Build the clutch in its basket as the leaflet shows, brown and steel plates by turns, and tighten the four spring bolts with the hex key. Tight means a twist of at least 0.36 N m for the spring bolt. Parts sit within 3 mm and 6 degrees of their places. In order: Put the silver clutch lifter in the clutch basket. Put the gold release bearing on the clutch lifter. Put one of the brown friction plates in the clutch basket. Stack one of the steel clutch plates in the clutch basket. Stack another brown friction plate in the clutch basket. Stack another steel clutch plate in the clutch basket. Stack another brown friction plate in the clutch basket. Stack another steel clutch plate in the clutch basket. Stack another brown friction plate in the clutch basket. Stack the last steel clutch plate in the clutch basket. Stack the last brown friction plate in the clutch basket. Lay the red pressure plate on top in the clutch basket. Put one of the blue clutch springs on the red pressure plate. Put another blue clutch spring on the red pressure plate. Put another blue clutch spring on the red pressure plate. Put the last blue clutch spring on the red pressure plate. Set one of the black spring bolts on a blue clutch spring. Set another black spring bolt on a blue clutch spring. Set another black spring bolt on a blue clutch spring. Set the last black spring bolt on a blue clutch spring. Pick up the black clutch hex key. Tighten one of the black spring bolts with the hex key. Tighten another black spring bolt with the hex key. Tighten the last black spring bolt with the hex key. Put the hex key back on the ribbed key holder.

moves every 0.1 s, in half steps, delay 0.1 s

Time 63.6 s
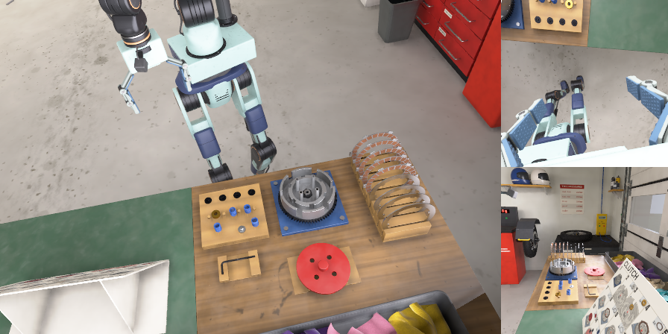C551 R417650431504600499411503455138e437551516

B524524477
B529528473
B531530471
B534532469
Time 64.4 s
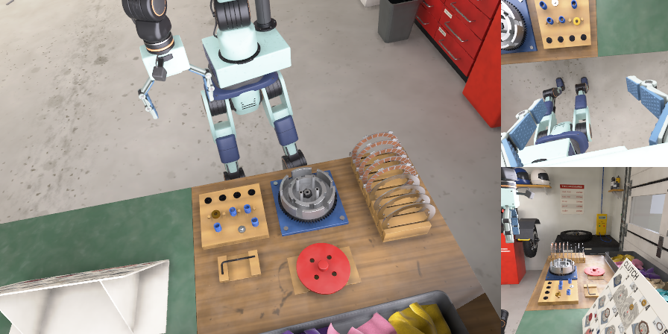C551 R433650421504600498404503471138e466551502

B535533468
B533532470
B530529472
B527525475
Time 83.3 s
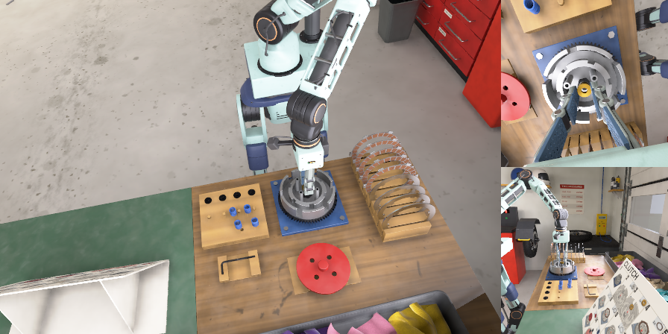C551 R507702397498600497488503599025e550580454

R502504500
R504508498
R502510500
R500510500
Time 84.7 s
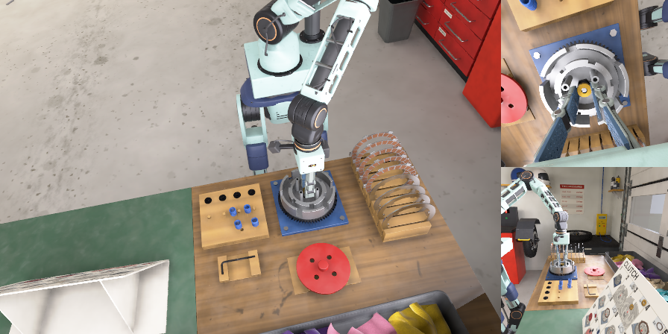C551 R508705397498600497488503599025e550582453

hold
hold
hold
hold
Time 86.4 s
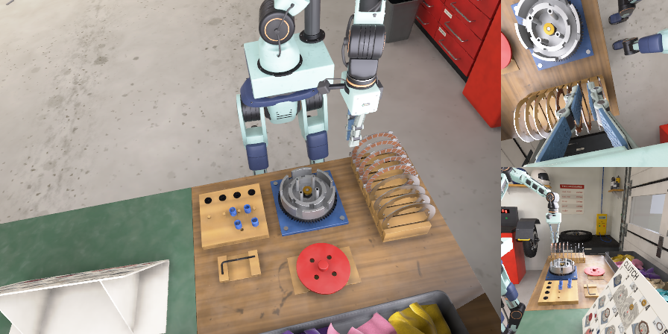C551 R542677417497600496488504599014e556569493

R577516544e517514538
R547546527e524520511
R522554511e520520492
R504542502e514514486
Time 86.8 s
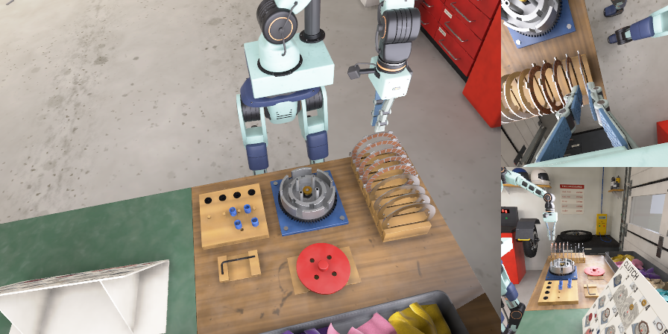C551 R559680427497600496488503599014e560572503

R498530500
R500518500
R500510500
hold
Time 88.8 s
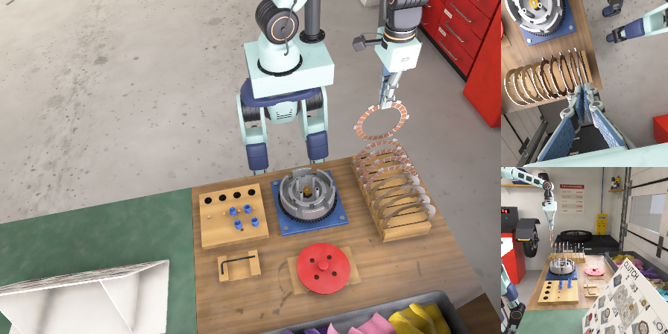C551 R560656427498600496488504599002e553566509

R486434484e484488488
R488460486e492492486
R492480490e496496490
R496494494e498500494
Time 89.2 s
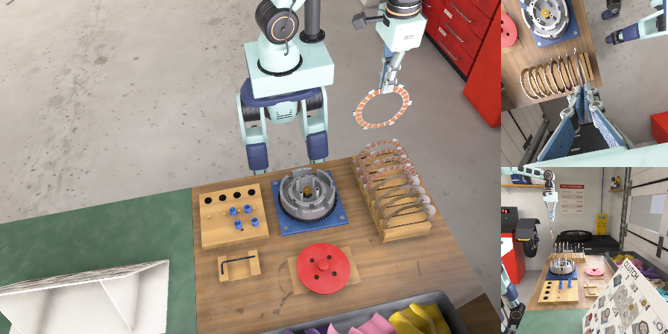C551 R558644424498600497488503599002e549563508

Re500500498
R500500500
hold
R496502490498498498500
R487504470494494494500
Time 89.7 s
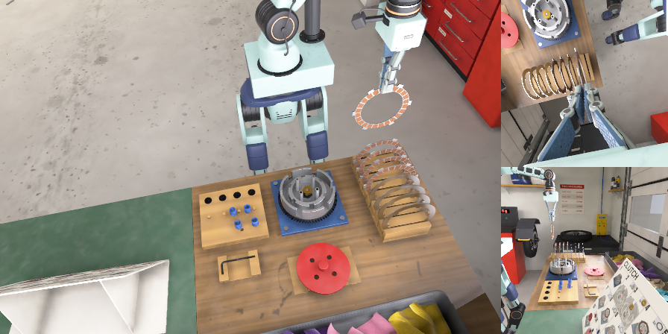C551 R557644424498600497488503599002e549563507

R473508441488490490500
R460512415482486486500
R450516397476482481500
R445518389472480479500
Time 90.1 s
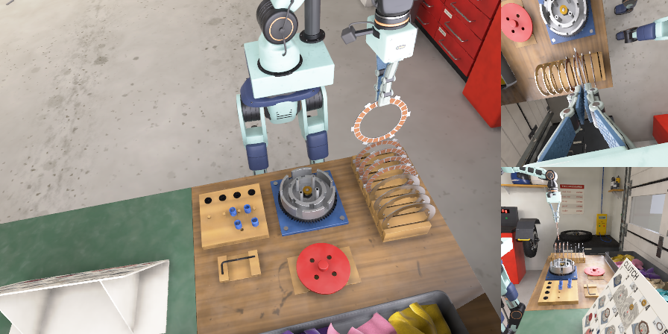C551 R552646412505599489481511598002e545560500

R441520391471480477500e443480439
R440522403469478477500e447486441
R440526415467478477500e449490441
R438528426469478477500e449494439
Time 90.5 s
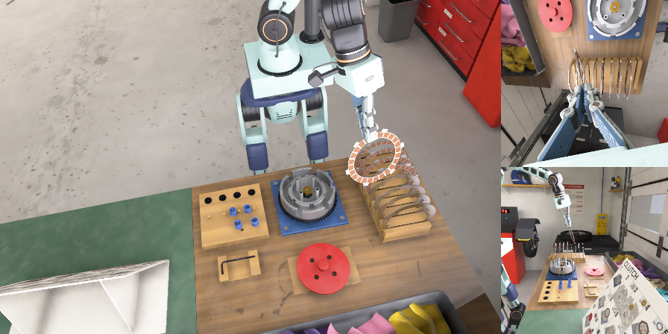C551 R540652388524593472470534589002e533557486

R437530438469478477500e452502433
R433534454467476475500e456510427
R429540470465474475500e460522415
R426542490465474475500e460532405
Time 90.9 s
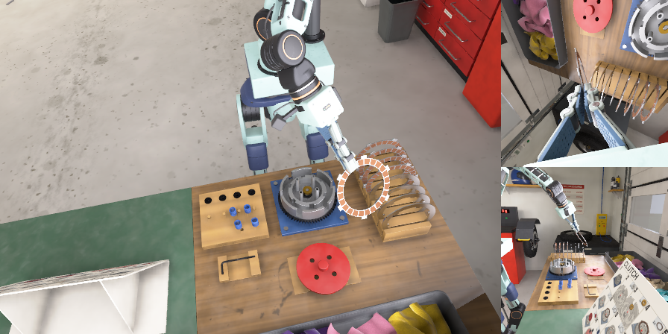C551 R526660373546578458464559572002e524557470

R424546508465474473500e453546393
R427550530465474473500e441558389
R427552550465474473500e425572386
R430552568467474473500
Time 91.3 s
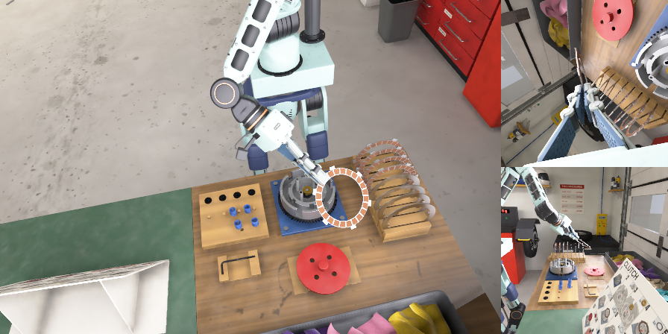C551 R511670373569555452466582546002e513567448

R432554584467474475500
R440554591471476477500e365582441
R450558589474478479500e345570474
R464568567482484486500e358564495
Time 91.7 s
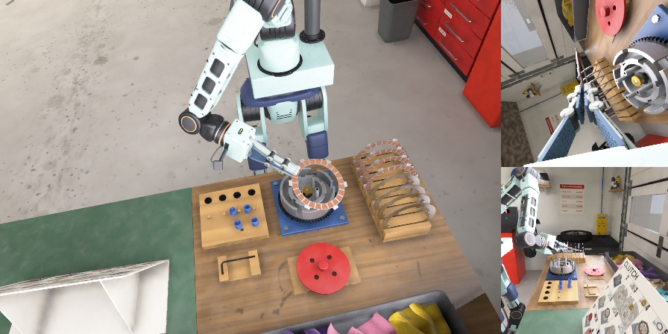C551 R498682388585528455478596518003e489585429

R481576538492490494500e394556501
R496566516498494500500e440546497
R500548504
R500532500
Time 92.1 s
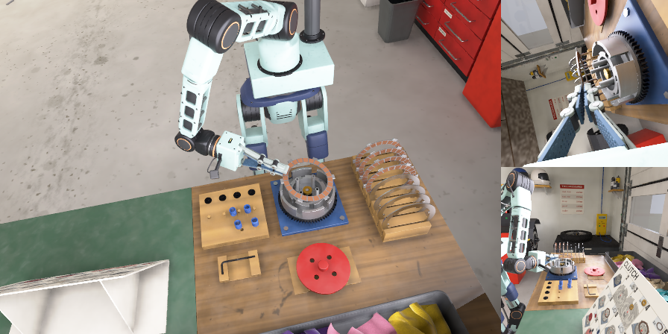C551 R493696398590517460485599508002e465598428

R500520500
R500510500
hold
hold
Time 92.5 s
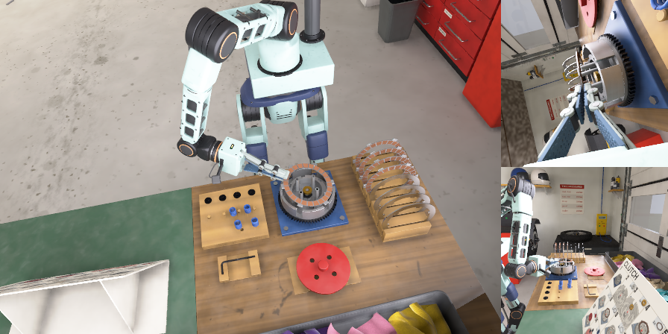C551 R493701398590518461484598508002e463602427

hold
R500506500
R498512500
R498514500
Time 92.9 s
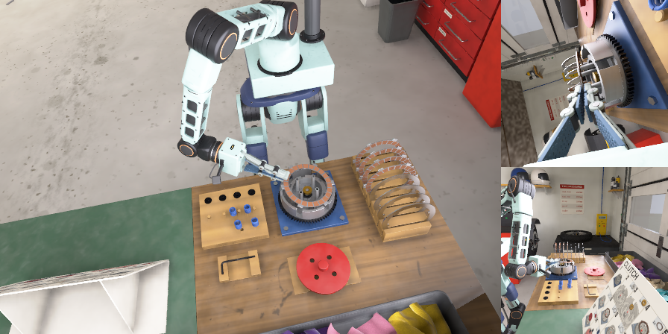C551 R493702398590518461484598508002e463602427

R500512500
R500512500
R500510500
R500506498
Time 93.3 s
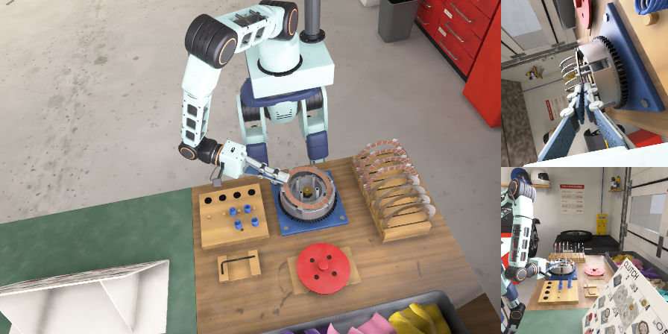C551 R493705398590518460484598508002e462605426

R502502498
hold
R500500500
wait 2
R500500500500500500514
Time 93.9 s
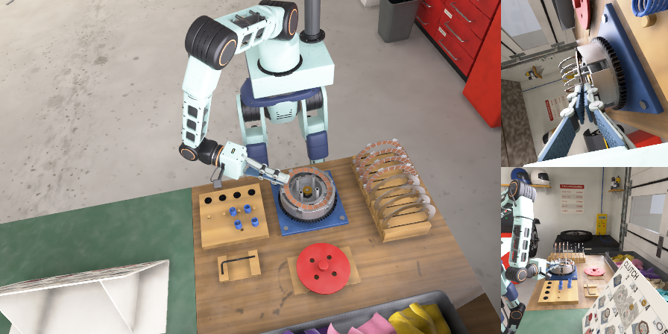C551 R493706397590518461484598508002e462606426

hold
R498500502500500500505
R492500504
R484498506
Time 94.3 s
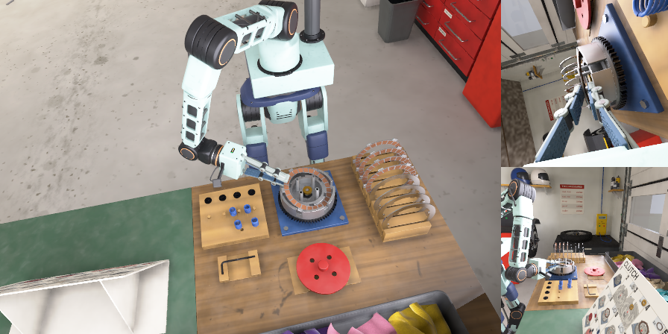C551 R493705398590518461484598508014e462605426

R476494509
R476484509
R482466508
R500448492504504504500
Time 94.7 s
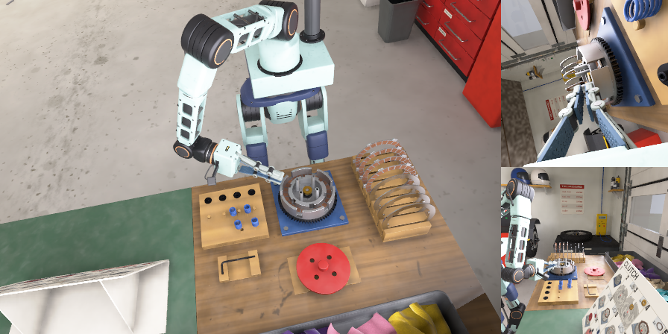C551 R488704399590518460484598508007e460605427

R525436465512512512500e564410522
R552440437518518520507e599392528
R570454420523524527500
R578466416527530529500
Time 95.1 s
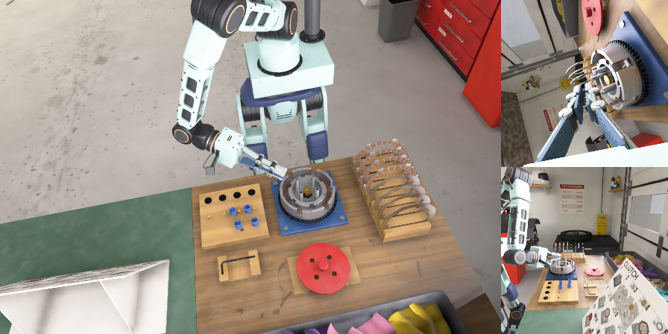C551 R492692393585529455476596517008e472587432

R578472424529532531500
R580474432529532533500
R579478446529530533500
R577480460527530531500
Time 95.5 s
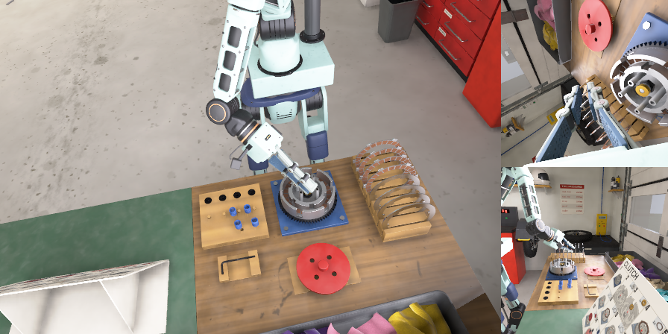C551 R509685377563557448462582544014e498566448

R577482470525528529500
R570486482523526527500
R564488488521524525500
R562488493519524522500
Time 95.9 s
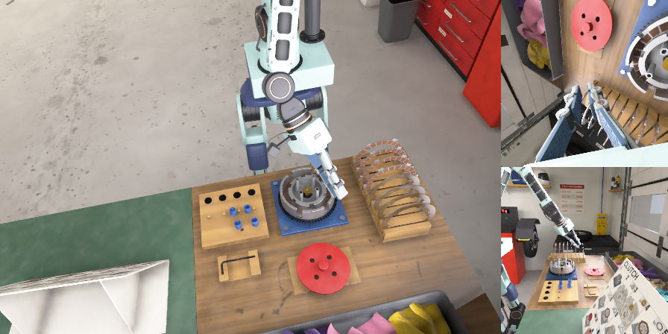C551 R524681372538578451458562567014e512558463

R562490499520522520500e587512524
R566494508519522522500
R572494514521524525500
R577496524523528527500
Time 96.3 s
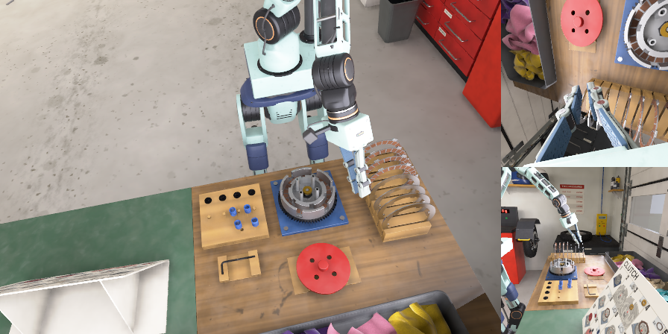C551 R537678372517590459461544581014e529560469

R585496534527530529500
R591498546529530531500
R593500558529532533500
R583518558525528529500
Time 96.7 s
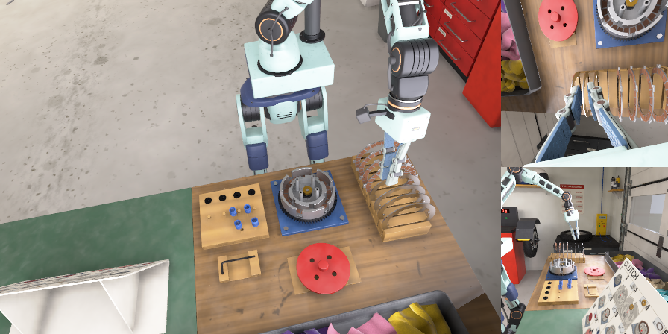C551 R556675380490597476473520594014e554573473

R559548543520520518500
R531564525512512508500
R512560510506504502500
R502542504
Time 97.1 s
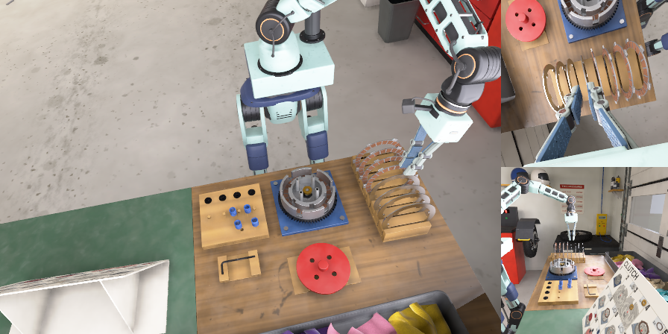C551 R569681390472596492486504599014e568588471

R500528502
R500516500
R500506500
hold
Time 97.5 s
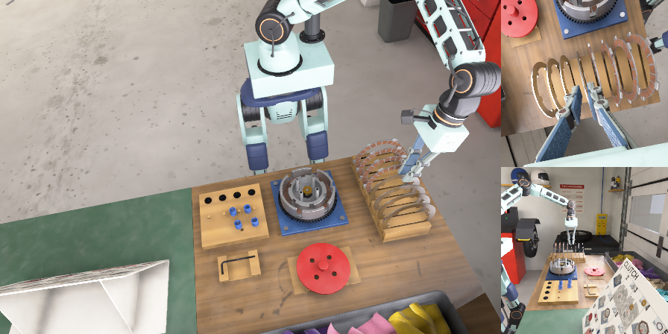C551 R570688390472596493486503599014e569590470

hold
R500500500500500500487
hold
hold
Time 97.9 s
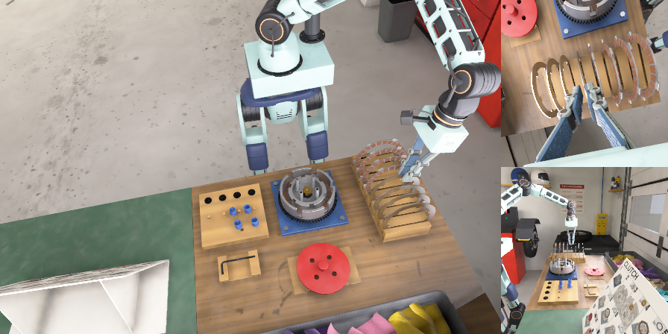C551 R570688391472596493486503599006e569590469

hold
hold
hold
R500488500
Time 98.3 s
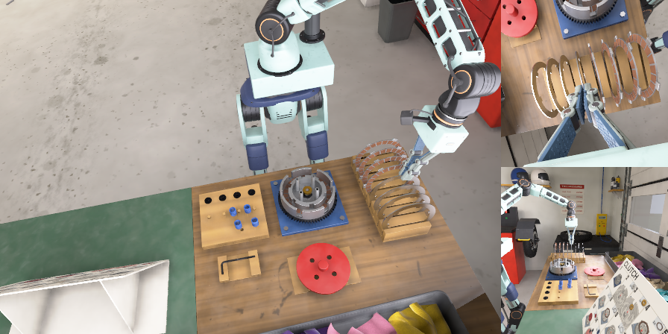C551 R570688390472596493486503599001e569590470

R500466500e498492506
R500434500
R500402500
R500380500
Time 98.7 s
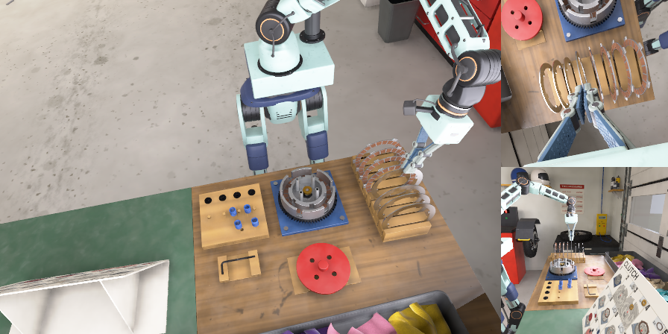C551 R570678390473596493486503599001e568588471

R500378500
R496388494
R490408488
R486434486
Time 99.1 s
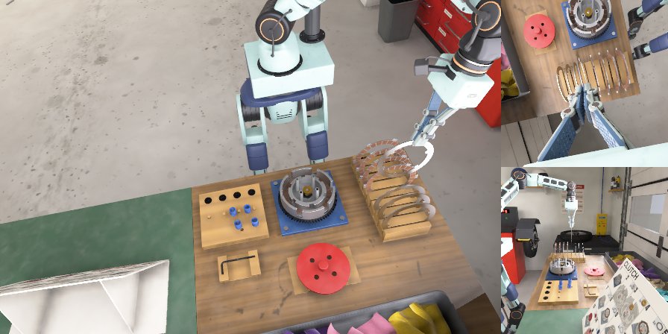C551 R569652390473596493486503599001e561580472

R486460486
R492480490
R496494494
hold
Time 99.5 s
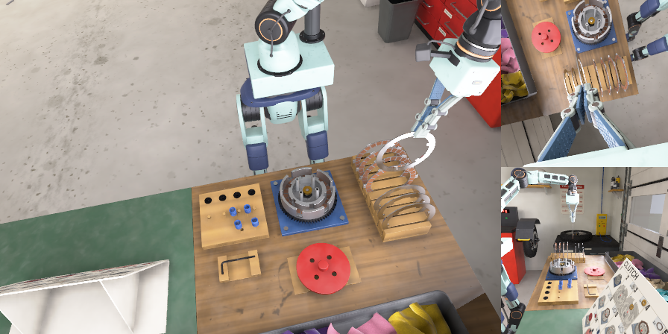C551 R567645387473596493486503599001e558578469

hold
hold
R488502492496496496500
R472506483490492490500e485476522
R451508471484484484500
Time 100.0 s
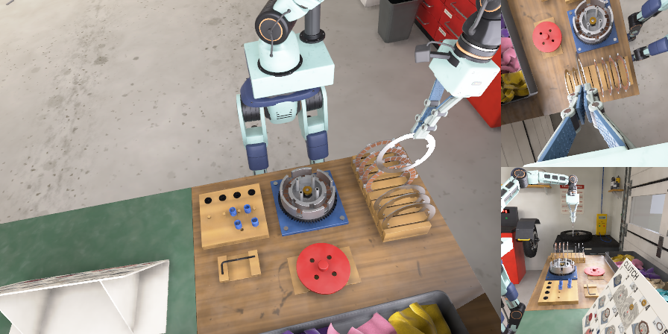C551 R566645386474596492485504599001e558577470

R435512462479478477500
R423518458475474473500
R415522458473470471500
R417522466473470471500
